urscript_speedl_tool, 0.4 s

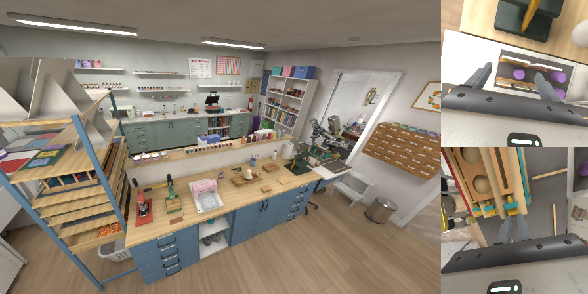R 1540 1024 2088, 7 99 -15, -92 0 -40, 13. L 1381 1018 1701, -39 91 -17, -41 0 91, 90. Base. Camera 1199, 2 49 87, 100 -5 0

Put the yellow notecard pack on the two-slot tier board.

speedl(in_tool([-0.009, -0.001, -0.066, 0.00, 0.00, 0.00]), a=5) # right
rq_move(225) # right
speedl(in_tool([0.000, 0.000, 0.000, 0.00, 0.00, 0.00]), a=5) # left
rq_move(46) # left
set_base([0.000, 0.000, 0.000])
